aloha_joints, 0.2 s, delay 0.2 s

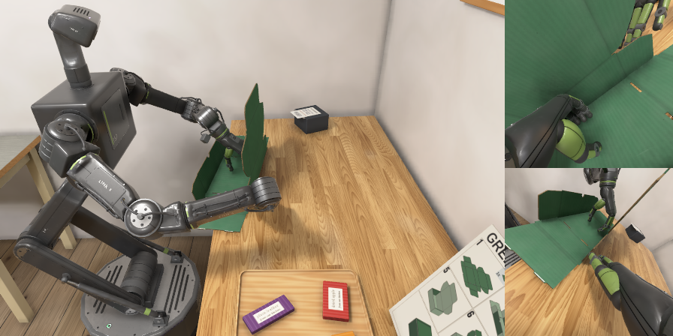R joints 59 32 -41 60 88 -91 -75, 555 -225 820, 0 0 -100, -2 100 0, 28, tips 56 104 74, 27 144 97, 4 150 106, -18 145 98, -40 123 85. L joints 51 29 -61 115 28 -91 57, 475 68 826, 0 1 -100, -99 15 0, 47, tips 15 -16 124, 21 -78 126, 4 -77 126, -13 -78 122, -28 -80 109. Torso joints 350. Base. Camera 582 -1027 1543, -5 84 -55, 100 3 -5
[0.882, 0.507, -1.058, 2.004, 0.494, -1.581, 0.992, 0.49, 0.015, -0.016, 0.124, 0.021, -0.078, 0.126, 0.004, -0.077, 0.126, -0.013, -0.078, 0.122, -0.028, -0.080, 0.109, 1.022, 0.560, -0.715, 1.044, 1.531, -1.594, -1.308, 0.29, 0.056, 0.104, 0.074, 0.027, 0.144, 0.097, 0.004, 0.150, 0.106, -0.018, 0.145, 0.098, -0.040, 0.123, 0.085, 0.350, 0.000, 0.000, 0.000]

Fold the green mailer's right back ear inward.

[0.882, 0.503, -1.060, 2.000, 0.491, -1.580, 0.993, 0.49, 0.015, -0.016, 0.124, 0.021, -0.078, 0.126, 0.004, -0.077, 0.126, -0.013, -0.078, 0.122, -0.028, -0.080, 0.109, 1.022, 0.560, -0.715, 1.044, 1.531, -1.594, -1.308, 0.29, 0.056, 0.104, 0.074, 0.027, 0.143, 0.097, 0.004, 0.153, 0.102, -0.018, 0.145, 0.098, -0.040, 0.123, 0.085, 0.350, 0.000, 0.000, 0.000]
